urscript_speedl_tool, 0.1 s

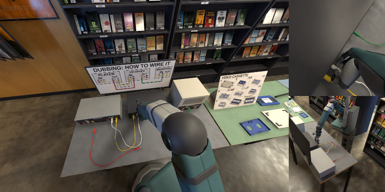R -55 720 337, -64 77 5, 77 63 11, 0, tips 16 35 106, 20 56 108, 6 45 63. Base. Head 57 51. Camera 750, 0 78 62, 100 0 0

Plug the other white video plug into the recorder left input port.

speedl(in_tool([0.008, -0.004, 0.002, 0.13, 0.27, -0.01]), a=5)
rq_move(255)
set_thumb([0.000, 0.000, 0.000])
set_index([0.000, 0.000, 0.000])
set_middle([0.000, 0.000, 0.000])
set_base([0.000, 0.000, 0.00])
set_head([0.00, 0.00])
